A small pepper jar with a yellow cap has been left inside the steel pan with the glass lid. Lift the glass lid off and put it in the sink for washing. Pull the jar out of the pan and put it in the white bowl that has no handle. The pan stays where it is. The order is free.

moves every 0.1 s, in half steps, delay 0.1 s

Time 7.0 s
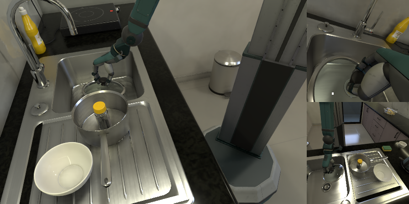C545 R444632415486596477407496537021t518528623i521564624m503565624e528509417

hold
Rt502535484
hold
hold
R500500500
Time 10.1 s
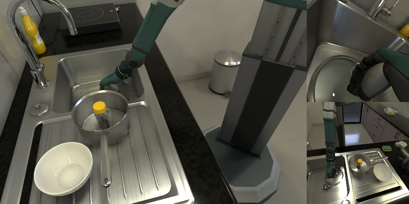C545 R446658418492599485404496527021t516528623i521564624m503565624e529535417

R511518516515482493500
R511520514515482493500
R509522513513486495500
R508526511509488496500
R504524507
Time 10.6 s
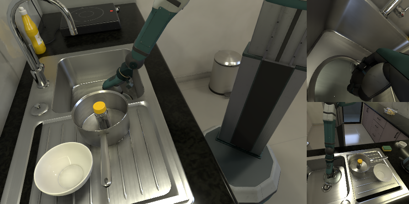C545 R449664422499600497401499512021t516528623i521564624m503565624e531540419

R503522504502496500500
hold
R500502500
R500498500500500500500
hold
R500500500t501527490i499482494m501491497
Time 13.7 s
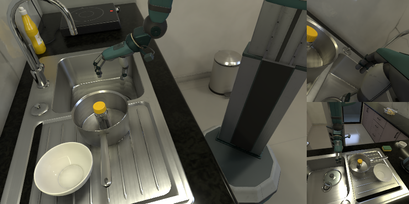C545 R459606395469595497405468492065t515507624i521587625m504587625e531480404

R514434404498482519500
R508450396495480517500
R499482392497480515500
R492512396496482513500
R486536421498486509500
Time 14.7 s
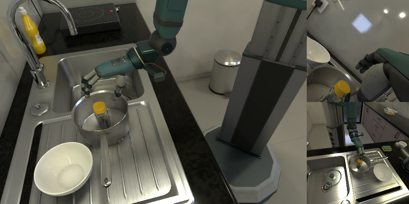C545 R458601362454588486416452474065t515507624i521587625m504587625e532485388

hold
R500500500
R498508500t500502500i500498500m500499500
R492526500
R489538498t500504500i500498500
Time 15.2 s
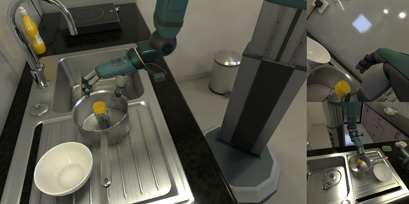C545 R458601362454588486416452474064t515507624i521586625m504586625e532485388

R489542498t500510500i500494500m500497500
R489540498t500504500i500498500m500499500
R491536498t500509500i500494500m500496500
R493528497t500508500i500490500m500490500
R496516499t500510500i500488500m500488500
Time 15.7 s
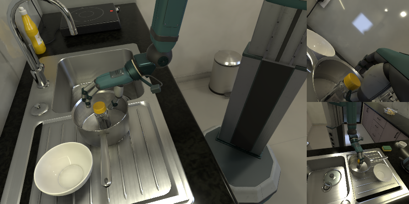C545 R456611361454588486416452474053t516515624i521581625m504584625e530495387

Rt500498500i500488500m500488500
Rt500498500i500499500m500491500
Rt500507499i500496499m500501499
Rt501519497i500494498m500502499
Rt502525494i500487497m500498498
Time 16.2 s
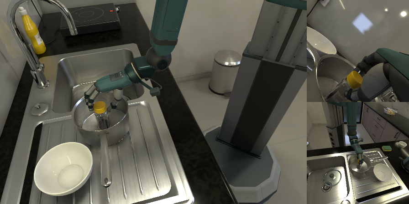C545 R455613361454588486416452474039t515518624i521573626m504572626e530497387

Rt502521495i499486497m500494498
Rt502519495i499482496m500490498
hold
Rt502520495
Rm501493498
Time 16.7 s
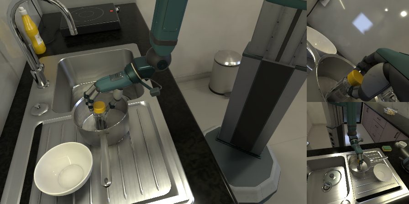C545 R455613361454588486416452474032t515524624i521572625m504572625e530497387

hold
hold
hold
hold
R500482498
R499458494
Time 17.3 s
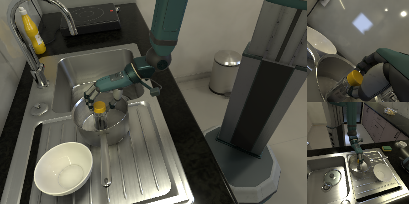C545 R455613361454588486416452474032t515524624i521572625m504571625e530497387

R495430487500498500500
R494412479500496500500
R487406464500494500500
R482412451500494500500
R477422437500492500500
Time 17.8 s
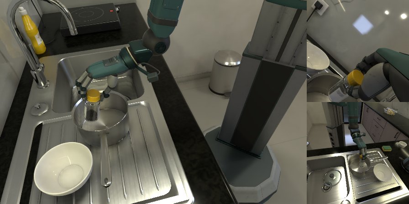C545 R454596356454588485417452472031t515524624i521570625m504570625e534482386

R473432426500490500500
R469450416500488498500
R466468409501488496500
R465490405501488496500
R465510405501488496500
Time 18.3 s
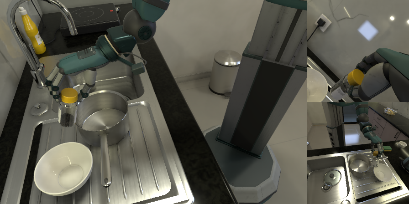C545 R446581337457588482419453465030t515525624i521570625m505570625e538476381

R468534412501490496500t503521494m500496499
R472550428501492496500
R482554451502494498500
R491548475
R498528492
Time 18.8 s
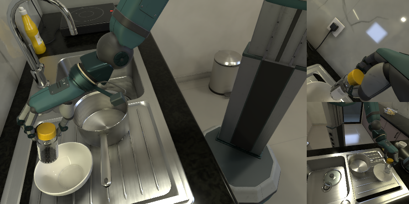C545 R439589317463591480420458458030t516525624i521571625m504570625e536493373

hold
hold
hold
hold
hold
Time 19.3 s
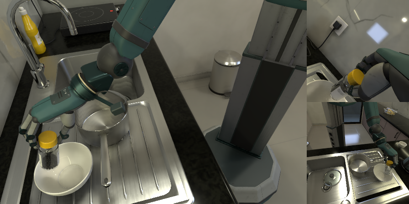C545 R438593316462590480420457457030t516525624i521571625m504570625e536497372

R500502500500500498500
R500508498502500491500
R498518498507500484500
R495532497510500480500
R495542497511502475500
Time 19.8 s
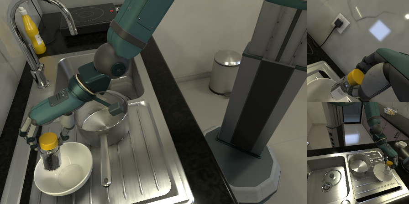C545 R438595316467593482418463457030t516525624i521571625m504570625e536499372

R497552496511502473500
R497560496509502476500
R498556498507502484500
R498542500504500491500
R500528500
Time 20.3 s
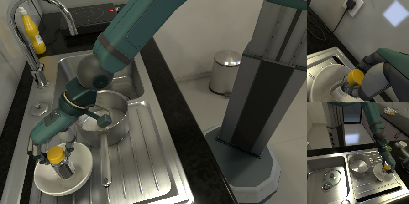C545 R438609315487599491412485455030t516525624i521571625m504570625e536516372

R500522500
R500512500
hold
hold
hold
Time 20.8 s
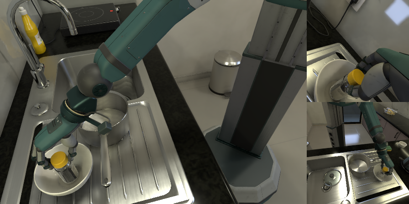C545 R438614315489599492412486455030t516525624i521571625m504570625e536523372

Rt501511497i500492498m500498499
Rt499500500i500499500m500499500
Rt500498500i500502500m500502500
Rt500496500i500504500m500504500
R500500500t500489500i500510500m500511500
R500496500t500483500i500515500m500515500
R504476501t500487500i500510500m500511500
R509454506498500502500t500494500
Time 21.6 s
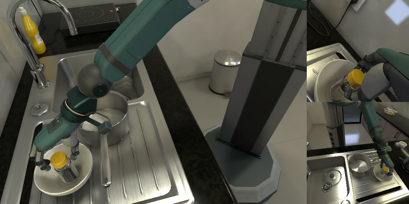C545 R438613315489599492412486455053t515513624i521582626m504581625e536523372

R523430514495500507500
R537418521494500513500
R551418529490498520500
R562430533489498527500
R564446534487498529500
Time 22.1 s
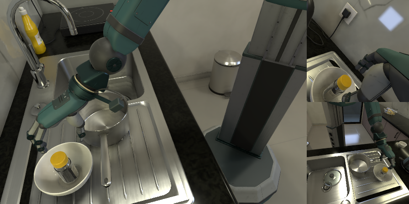C545 R445596319479597487414475456064t515507624i521586625m504586625e537493372

R559462531487498529500
R546478526489500525500
R532488518491500518500
R516494509
hold
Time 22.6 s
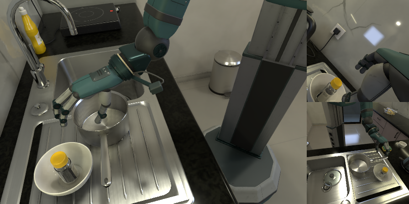C545 R457587326457588477423452459064t515507624i521586625m504586625e540479374

hold
hold
hold
hold
hold
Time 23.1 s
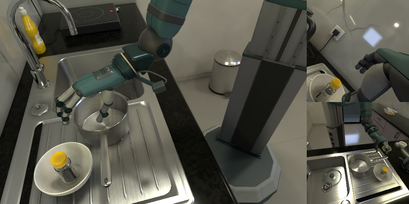C545 R458586326457587477423451459064t515507624i521586625m504586625e540478374

hold
hold
hold
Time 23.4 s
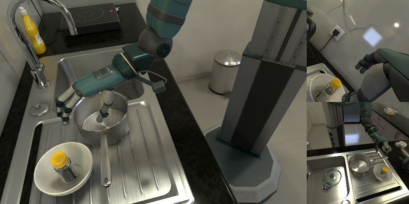C545 R458586326457587477423451459064t515507624i521586625m504586625e540478374

R502500500
hold
R500500500
done
